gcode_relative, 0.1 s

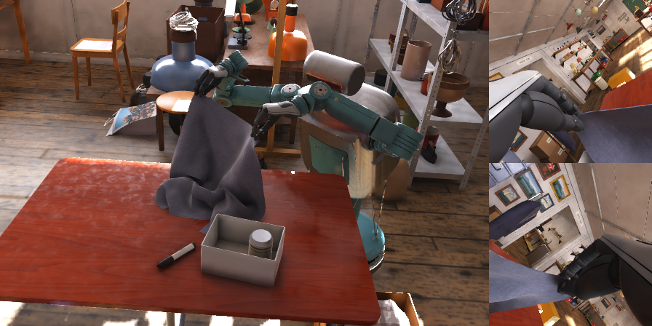R 620 -296 1036, 72 -3 -70, 68 27 68, 0, tips 15 41 125, 22 54 126, 4 52 126. L 697 79 1052, 55 -16 -82, -79 22 -57, 0, tips 15 -40 126, 22 -53 126, 4 -51 127. Camera 1559 921 1684, -59 -61 -52, -74 67 5

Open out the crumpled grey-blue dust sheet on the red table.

T1 G91 G1 X-4.7 Y2.1 Z19.6 A0.7 B-1.0 C-0.6 S0.0
T2 G91 G1 X6.2 Y0.9 Z17.7 A-0.8 B-2.6 C-0.5 S0.2
